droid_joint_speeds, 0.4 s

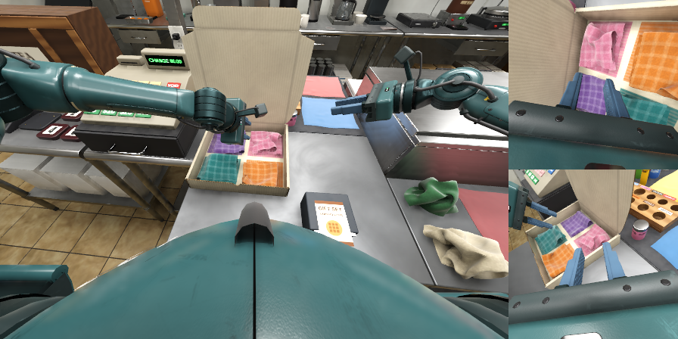R joints 77 73 -77 103 -56 39 -45, 529 -232 234, 49 73 -48, 83 -55 0, 30. L joints 100 29 -110 109 -128 52 -3, 531 25 152, 60 -30 -74, -76 8 -65, 34. Torso joints 437. Base. Head 0 52. Camera 104 1 498, 62 0 -79, 0 -100 0

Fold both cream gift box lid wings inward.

[-0.05, -0.03, 0.01, 0.00, 0.03, -0.12, -0.04, 0.55, 0.00, 0.26, 0.06, 0.08, 0.09, -0.20, -0.06, 0.54, 0.000, 0.000, 0.000, 0.000, 0.00, 0.00]
